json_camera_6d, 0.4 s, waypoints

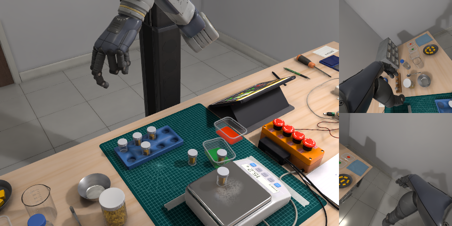R -603 -296 866, 1 79 61, -83 35 -43, 96, tips 15 -12 123, 21 106 124, 4 106 125, -13 107 122, -28 104 102. L -130 -89 747, 0 80 59, 61 -47 64, 54, tips 15 -12 124, 24 -80 126, 6 -82 125, -10 -40 66, -21 -39 60. Camera 1516, -1 -79 -61
{"right": {"position": [-0.603, -0.296, 0.866], "rotation": [0.553, 0.501, -0.666, -0.833, 0.346, -0.431], "gripper": 0.096, "thumb": [0.015, -0.012, 0.123], "index": [0.021, 0.106, 0.124], "middle": [0.004, 0.106, 0.125], "ring": [-0.013, 0.107, 0.122], "little": [-0.028, 0.104, 0.102]}, "left": {"position": [-0.130, -0.089, 0.747], "rotation": [-0.793, -0.360, 0.491, 0.609, -0.473, 0.637], "gripper": 0.054, "thumb": [0.015, -0.012, 0.124], "index": [0.024, -0.080, 0.126], "middle": [0.006, -0.082, 0.125], "ring": [-0.010, -0.040, 0.066], "little": [-0.021, -0.039, 0.060]}}

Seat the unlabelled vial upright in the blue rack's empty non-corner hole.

{"right": {"position": [-0.603, -0.295, 0.866], "rotation": [0.553, 0.501, -0.666, -0.833, 0.346, -0.431], "gripper": 0.096, "thumb": [0.015, -0.012, 0.123], "index": [0.021, 0.106, 0.124], "middle": [0.004, 0.106, 0.125], "ring": [-0.013, 0.107, 0.122], "little": [-0.028, 0.104, 0.102]}, "left": {"position": [-0.059, -0.032, 0.786], "rotation": [-0.933, -0.201, 0.299, 0.360, -0.547, 0.756], "gripper": 0.038, "thumb": [0.015, -0.027, 0.123], "index": [0.023, -0.071, 0.125], "middle": [0.006, -0.073, 0.124], "ring": [-0.010, -0.040, 0.064], "little": [-0.021, -0.039, 0.058]}}
